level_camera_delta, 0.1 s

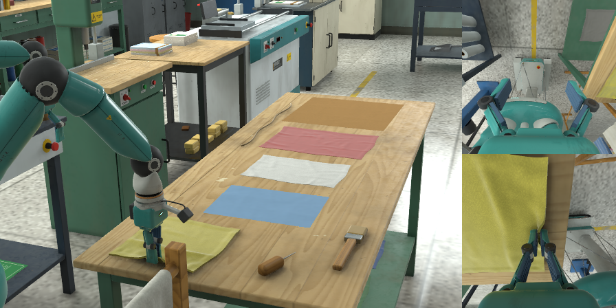R -195 713 1348, 0 100 1, -41 1 -91, 5. L -523 537 1698, 0 100 0, 93 0 -37, 96. Camera 730, -1 33 94, 100 3 0

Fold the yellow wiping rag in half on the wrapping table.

R501499504493500503501 L501500500
